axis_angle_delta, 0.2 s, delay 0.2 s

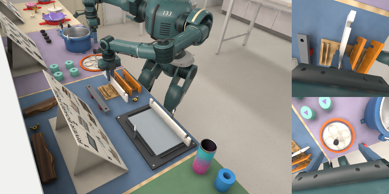R 317 -328 171, 0 0 -100, -44 -90 0, 110. L 425 -54 58, 0 0 -100, -97 26 0, 10. Base. Camera 1016 705 733, -58 -49 -65, -67 74 5

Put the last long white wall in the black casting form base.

right position: 0.0 0.0 0.0
left position: 3.6 8.3 2.1; rotation: 0.79 0.61 0.11 0.1; gripper: 0.0
base: 0.0 0.0 0.0
